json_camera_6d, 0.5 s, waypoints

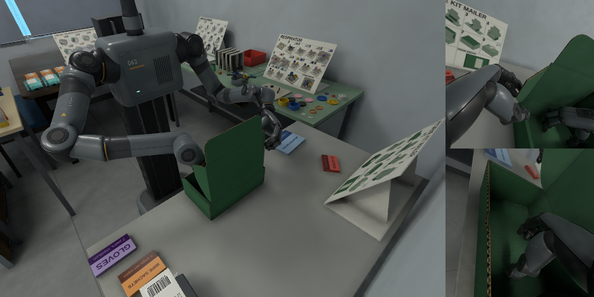R -11 144 844, -2 80 60, 100 -4 8, 70, tips 16 4 124, 28 92 125, 6 89 124, -16 89 121. L 142 -26 848, -53 82 -20, -76 -35 55, 35, tips 17 -21 124, 26 -74 125, 6 -73 125, -15 -73 121. Base. Camera 1458, -4 -78 -62
{"right": {"position": [-0.011, 0.144, 0.844], "rotation": [-0.089, -0.603, 0.793, 0.996, -0.041, 0.080], "gripper": 0.070, "thumb": [0.016, 0.004, 0.124], "index": [0.028, 0.092, 0.125], "middle": [0.006, 0.089, 0.124], "ring": [-0.016, 0.089, 0.121]}, "left": {"position": [0.142, -0.026, 0.848], "rotation": [-0.384, -0.441, -0.811, -0.756, -0.354, 0.551], "gripper": 0.035, "thumb": [0.017, -0.021, 0.124], "index": [0.026, -0.074, 0.125], "middle": [0.006, -0.073, 0.125], "ring": [-0.015, -0.073, 0.121]}, "base": [0.000, 0.000, 0.000]}

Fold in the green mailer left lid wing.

{"right": {"position": [-0.016, 0.156, 0.852], "rotation": [-0.081, -0.616, 0.784, 0.995, -0.005, 0.099], "gripper": 0.068, "thumb": [0.016, 0.005, 0.124], "index": [0.028, 0.086, 0.125], "middle": [0.006, 0.092, 0.126], "ring": [-0.016, 0.089, 0.121]}, "left": {"position": [0.113, -0.019, 0.845], "rotation": [-0.329, -0.420, -0.846, -0.832, -0.295, 0.470], "gripper": 0.034, "thumb": [0.016, -0.021, 0.124], "index": [0.026, -0.071, 0.125], "middle": [0.006, -0.073, 0.125], "ring": [-0.015, -0.073, 0.121]}, "base": [0.000, 0.000, 0.000]}
